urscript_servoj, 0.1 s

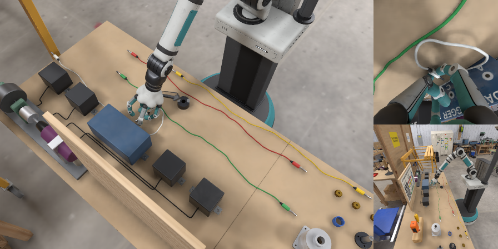R joints 6 33 109 -8 17 14, 658 -75 13, 37 -8 -92, 90 -20 38, 61, tips 0 28 101, 12 -2 144, 25 35 147, -26 35 146, -13 -2 144. Torso joints 673. Base. Camera 1014 408 1008, -38 -29 -88, -63 78 1
servoj([0.1095, 0.5679, 1.8972, -0.1441, 0.2891, 0.2422])
rq_move(157)
set_thumb([0.000, 0.028, 0.101])
set_index([0.012, -0.002, 0.144])
set_middle([0.025, 0.035, 0.147])
set_ring([-0.026, 0.035, 0.146])
set_little([-0.013, -0.002, 0.144])
set_torso([0.673])
set_base([0.000, 0.000, 0.0000])

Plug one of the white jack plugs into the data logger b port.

servoj([0.1097, 0.5627, 1.8992, -0.1388, 0.2934, 0.2368])
set_index([0.006, -0.003, 0.141])
set_ring([-0.025, 0.035, 0.146])
set_little([-0.011, -0.004, 0.144])
set_base([0.000, 0.000, -0.0001])
